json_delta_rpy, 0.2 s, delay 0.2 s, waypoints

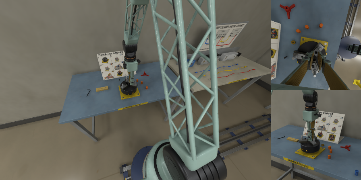R 687 61 148, 0 0 -100, -100 -7 0, 19. Camera 56 190 745, 65 -17 -74, -26 -97 0

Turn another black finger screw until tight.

{"arm": {"position": {"x": -2.5, "y": -0.3, "z": 0.1}, "rotation": {"roll": 0.0, "pitch": 0.0, "yaw": 15.7}}}
